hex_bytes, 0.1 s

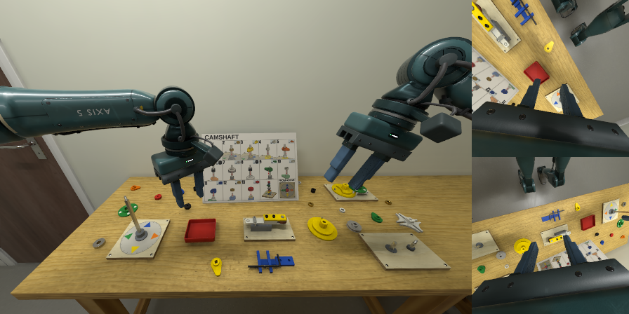R 220 187 265, -32 95 -1, -95 -32 -1, 50. L -108 255 289, -1 100 0, -73 -1 -68, 40. Base. Camera 1312, 0 46 89, 100 0 0

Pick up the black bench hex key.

7D67C18377A38018008A98827B487C7F87FB731A37800800800
